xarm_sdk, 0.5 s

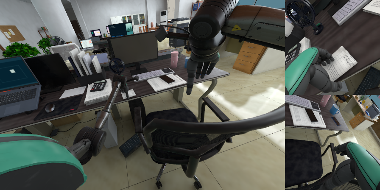R 529 70 1023, 0 0 -100, 100 0 0, 96, tips 15 -12 123, 21 106 124, 4 106 125, -13 107 122, -28 104 102. L 623 511 781, 4 4 -100, -71 -71 -5, 62, tips 15 -8 124, 21 -85 126, 4 -85 125, -13 -86 122, -28 -88 109. Camera 179 48 1222, 65 47 -60, 50 -86 -12
right.set_servo_cartesian([528.9, 70.0, 1023.0, -180.0, 0.0, 90.1])
right.set_gripper_position(850)
right.move_thumb(14.9, -12.0, 123.1)
right.move_index(21.1, 105.6, 124.2)
right.move_middle(3.9, 106.3, 125.3)
right.move_ring(-12.6, 106.7, 121.6)
right.move_little(-28.2, 104.3, 102.2)
left.set_servo_cartesian([623.1, 511.3, 781.3, -177.0, -0.2, -44.9])
left.set_gripper_position(550)
left.move_thumb(14.7, -8.2, 124.4)
left.move_index(20.7, -85.0, 125.8)
left.move_middle(4.3, -85.5, 125.1)
left.move_ring(-12.7, -85.6, 121.9)
left.move_little(-28.0, -87.8, 109.0)

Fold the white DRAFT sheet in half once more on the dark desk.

right.set_servo_cartesian([528.9, 69.9, 1023.1, -180.0, 0.0, 90.1])
left.set_servo_cartesian([598.5, 473.1, 784.9, -181.2, -2.6, -37.7])
left.move_thumb(14.6, -8.4, 124.4)
left.move_middle(4.4, -84.6, 125.6)
left.move_ring(-12.7, -85.7, 121.9)
left.move_little(-27.9, -87.9, 109.0)
